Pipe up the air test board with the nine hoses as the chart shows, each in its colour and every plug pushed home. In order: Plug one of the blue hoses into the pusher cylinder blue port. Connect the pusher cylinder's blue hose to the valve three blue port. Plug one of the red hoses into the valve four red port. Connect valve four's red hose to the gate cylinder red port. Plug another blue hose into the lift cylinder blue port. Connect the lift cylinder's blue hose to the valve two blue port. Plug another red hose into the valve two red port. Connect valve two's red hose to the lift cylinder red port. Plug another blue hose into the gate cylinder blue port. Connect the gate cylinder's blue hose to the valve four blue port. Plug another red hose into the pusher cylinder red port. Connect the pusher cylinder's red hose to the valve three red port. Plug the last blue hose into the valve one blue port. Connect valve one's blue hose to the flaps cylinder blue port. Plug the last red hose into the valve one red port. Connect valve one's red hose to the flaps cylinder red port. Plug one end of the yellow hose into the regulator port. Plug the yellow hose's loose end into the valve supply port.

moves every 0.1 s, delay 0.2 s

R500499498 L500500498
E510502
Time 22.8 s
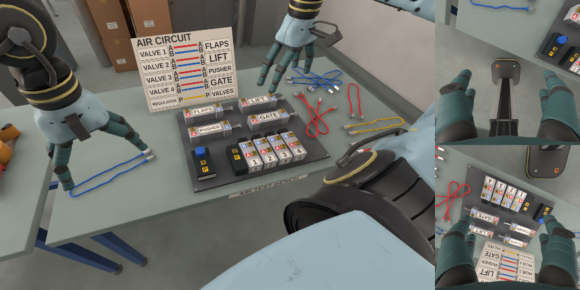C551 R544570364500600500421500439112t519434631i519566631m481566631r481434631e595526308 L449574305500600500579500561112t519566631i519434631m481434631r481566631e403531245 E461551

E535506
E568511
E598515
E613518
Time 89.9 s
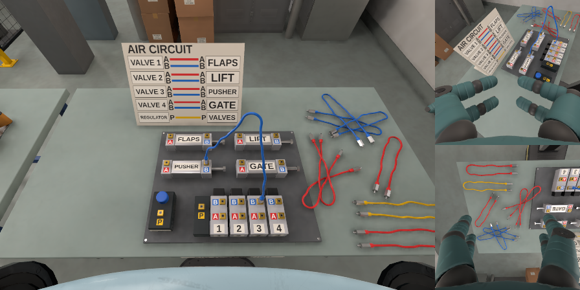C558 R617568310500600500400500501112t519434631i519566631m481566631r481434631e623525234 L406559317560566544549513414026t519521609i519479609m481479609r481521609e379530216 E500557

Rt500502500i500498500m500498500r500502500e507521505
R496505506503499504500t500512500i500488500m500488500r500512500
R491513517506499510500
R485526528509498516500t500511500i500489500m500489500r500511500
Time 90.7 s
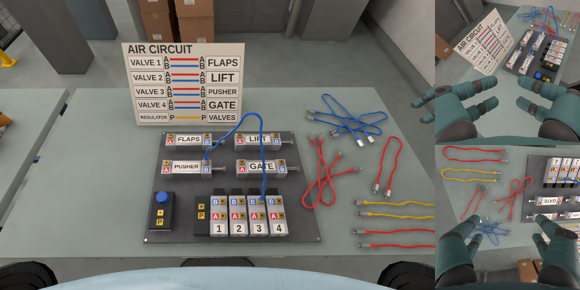C558 R612576318484598508401484499086t519450631i519551631m481551631r481449631e627538239 L406559317560566544549513414026t519521609i519479609m481479609r481521609e379530217 E500557

R477562542503499503500t500515485i500484483m500484483r500516483
R477563540502499498500t500511489i500487486m500487486r500513486
R478564538501499494500t500508494i500490490m500490490r500510490
R480565535499498491500t500506497i500492494m500492494r500508494
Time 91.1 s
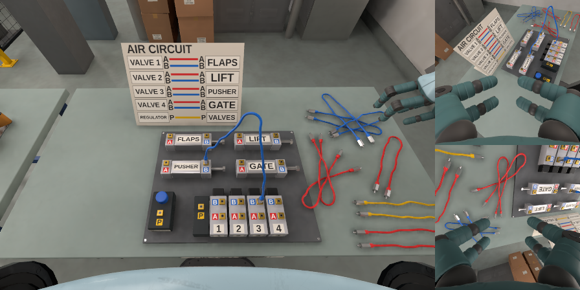C558 R605596333470595513405470496049t519470615i519535620m481535620r481465620e624563252 L406559317560566544549513414026t519521609i519479609m481479609r481521609e378530216 E500557

R483567532498497489500t500502498i500494496m500494496r500506496
R486569527496496486500t500502499i500498498m500498498r500502498
R489571523495496484500i500499499m500499499r500501499
R491571517494498484500t500503499i500496498m500496498r500504498
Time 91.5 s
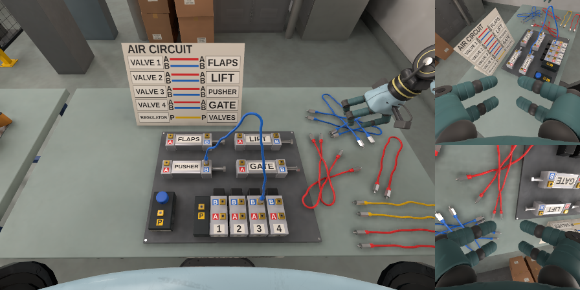C558 R599618346477597511403477494030t519478609i519523610m481523610r481476610e616576264 L406559317560566544549513414026t519521609i519479609m481479609r481521609e379530216 E500557

R493570512493499484500t500501500i500499500m500499500r500501500
R496561507494500487500i500499500m500499500r500501500
R498548504i500500501m500500501r500500501
R500530501
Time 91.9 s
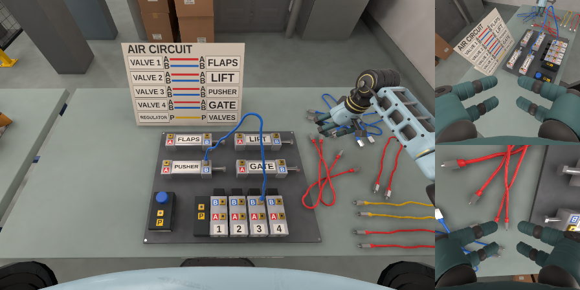C558 R596643352493600502401493492025t519480609i519521608m481521608r481479608e605583275 L406559317560566544549513414026t519521609i519479609m481479609r481521609e379530216 E500557

R501515499
hold
hold
hold
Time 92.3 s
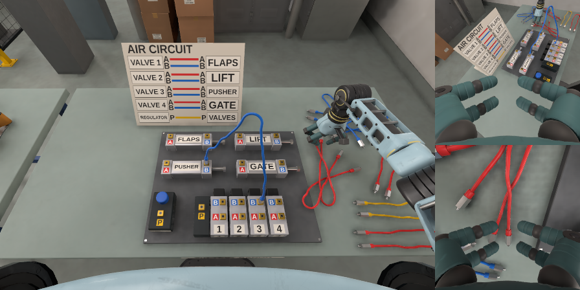C558 R595656354500600498400500492026t519479609i519521609m481521609r481479609e598586279 L406559317560566544549513414026t519521609i519479609m481479609r481521609e379530216 E500557

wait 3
R501499499
hold
hold
R496504499494500500500
R491509499488501499500
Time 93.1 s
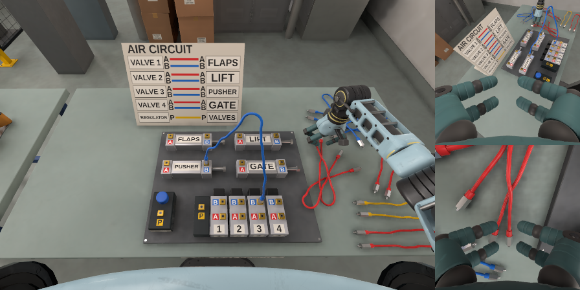C558 R595656354500600499400500492026t519479609i519521609m481521609r481479609e598586279 L406559317560566544549513414026t519521609i519479609m481479609r481521609e379530216 E500557

R490514498489501499500
R493516498
R498514497
R501511497
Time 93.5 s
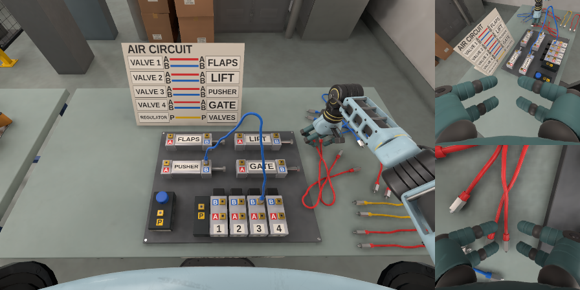C558 R593659353500599489400499493026t519479609i519521609m481521609r481479609e592585285 L406559317560566544549513414026t519521609i519479609m481479609r481521609e379530216 E500557

R503507498500500500500
R505505498
R506503499
R506503499
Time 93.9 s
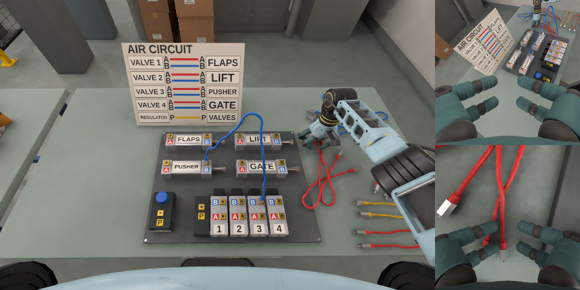C558 R593664353501599487400500493026t519479609i519521609m481521609r481479609e589585287 L406559316560566544549513414026t519521609i519479609m481479609r481521609e379530216 E500557

R506502499
R506502499
R503502499t500499500
R500502499r500498501
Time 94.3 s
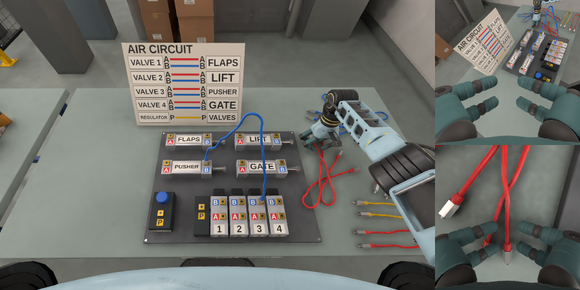C558 R595665353501599487400500493026t519480609i519521609m481521609r481480608e588585288 L406559317560566544549513414026t519521609i519479609m481479609r481521609e379530216 E500557

hold
R499501499r500497502
hold
Rt500500501
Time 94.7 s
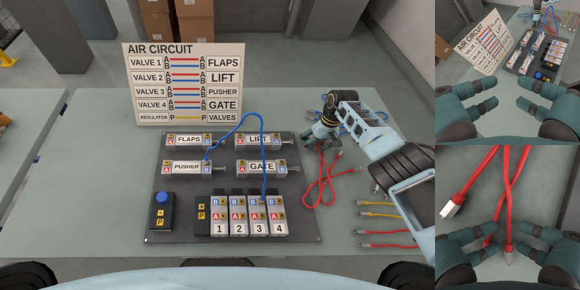C558 R595665353501599487400500493026t519479609i519521609m481521609r481480608e588585288 L406559317560566544549513414026t519521609i519479609m481479609r481521609e379530216 E500557

hold
hold
R500506499507500501500
R500509500513500502500r500497502
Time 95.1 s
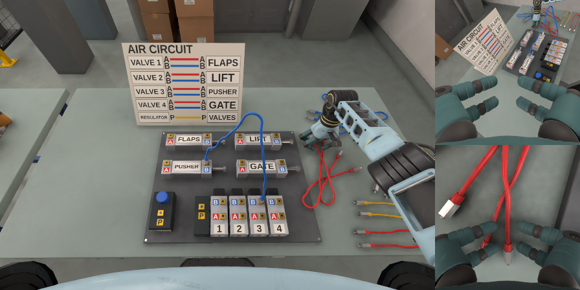C558 R595665353501599487400500493026t519479609i519521609m481521609r481479609e588585288 L406559317560566544549513414026t519521609i519479609m481479609r481521609e379530216 E500557

R500509500512499502500
hold
hold
hold
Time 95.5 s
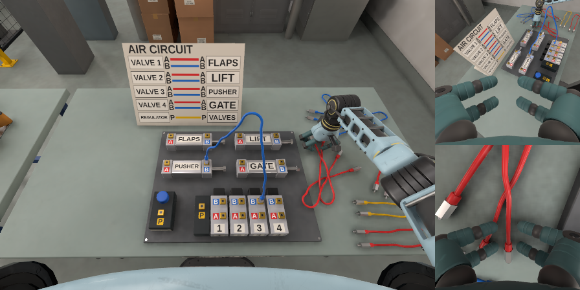C557 R595666355501600499400501492025t519480607i519521609m481521609r481478609e593588283 L406559317561566545549513414026t519521609i519479609m481479609r481521609e379530217 E500557

Rt500499503r500499501
hold
Rt500498502i500495500m500495500r500505500
R499508500501501503500
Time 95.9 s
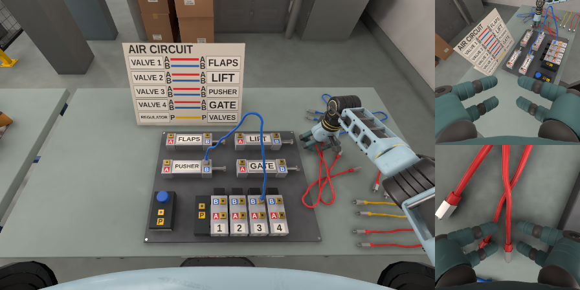C557 R595666354501600499400501492025t519480607i519521609m481521609r481478610e594588282 L406559317561566544549513414026t519521609i519479609m481479609r481521609e379530217 E500557

Ri500495500m500495500r500505500
Ri500495500m500495500r500505500
Ri500495500m500495500r500505500
R500508500501500502500i500495500m500495500r500505500
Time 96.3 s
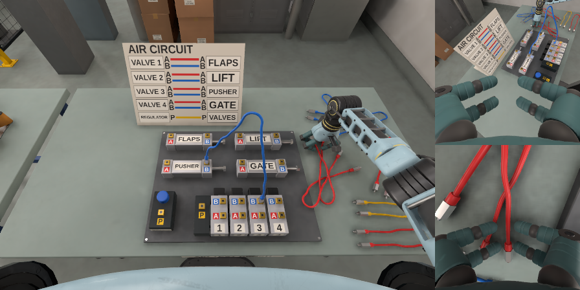C557 R595666354500600500400500493021t519479607i519516609m481516609r481483609e595588282 L406559317561566545549513414026t519521609i519479609m481479609r481521609e379530217 E500557

Ri500495500m500495500r500505500
Ri500495500m500495500r500505500
Ri500495500m500500499r500500499
Ri500495500m500501499
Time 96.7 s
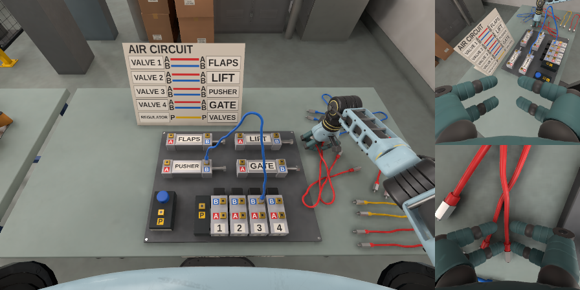C557 R595666354500600500400500493015t519479607i519510609m481511610r481488610e595588282 L406559317561566545549513414026t519521609i519479609m481479609r481521609e379530217 E500557

Ri500495500
Ri500495500
Ri500495500
Rt500502500i500496496m500494497r500506497
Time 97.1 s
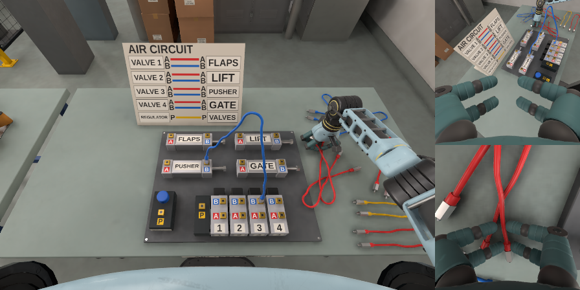C557 R595666354500600500400500493010t519479607i519505609m481512609r481487609e595588282 L406559317560566545549513414026t519521609i519479609m481479609r481521609e379530217 E500557

Rt500506498i500492492m500489493r500511493
Rt500507497i500492491m500488491r500512491
Rt500505498i500495495m500493495r500508495
hold
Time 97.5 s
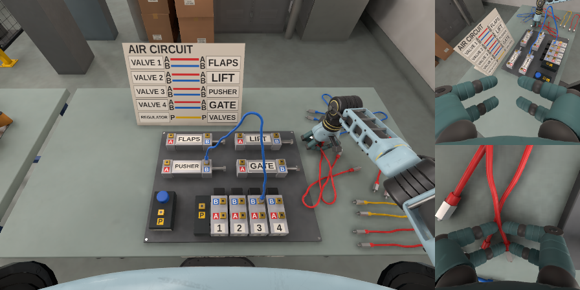C557 R595666354500600500400500493004t519481607i519500607m481509608r481490608e595588282 L406559317560566545549513414026t519521609i519479609m481479609r481521609e379530217 E500557

Ri500495496m500492495r500508495
Rt500505498i500494495m500491495r500509495
R498507499
R500503499t500503499i500501498m500496497r500504497
R501499499t500500501i500512501m500505500r500496500
R502498498t500498502i500520502m500511501r500490501
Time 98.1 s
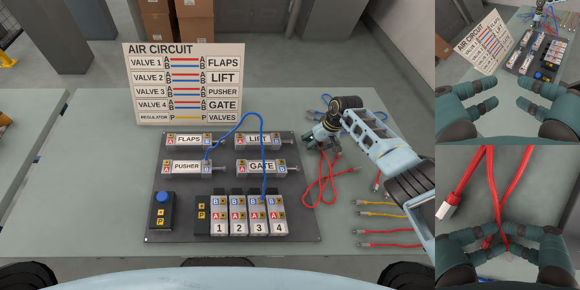C557 R595666354500600500400500493003t519481607i519500607m481509608r481490608e595588282 L406559317560566545549513414026t519521609i519479609m481479609r481521609e379530217 E500557

Rt500497502i500519501m500512501r500489501
R501499498i500512501m500509501
Rt500497502i500505500m500504500
R501501498496500500500m500501500r500499500
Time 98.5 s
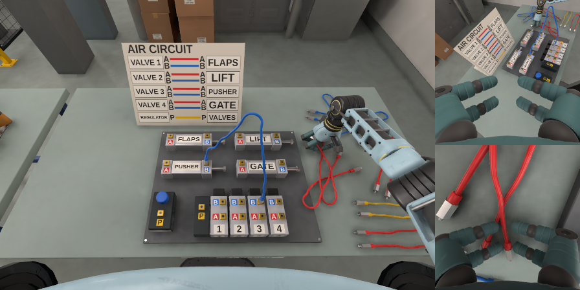C558 R595665353499600500400499493020t519481608i519516609m481517609r481483609e596588279 L406559317560566544549513414026t519521609i519479609m481479609r481521609e379530216 E500557

R501502498492500500500t500498502
R501502497489500499500
R501502496488500499500
Rt500498501
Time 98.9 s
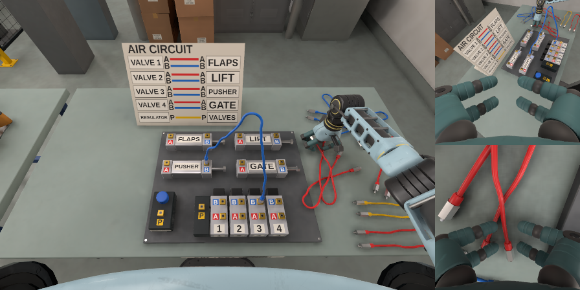C558 R595665353499600496400498493026t519479609i519521609m481521609r481479609e594587282 L406559317560566544549513414026t519521609i519479609m481479609r481521609e379530216 E500557

Rr500499502
R501502497498500500500r500498502
hold
Rr500497503
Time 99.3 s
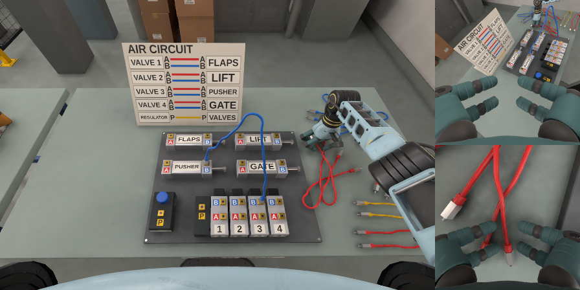C558 R596665352500599486400499493028t519478610i519521609m481521609r481481608e588584288 L406559317560566544549513414026t519521609i519479609m481479609r481521609e379530216 E500557

Rt500501500
hold
Rt500505500i500495500m500495500r500503502
R502502499498500500500t500506499r500504501
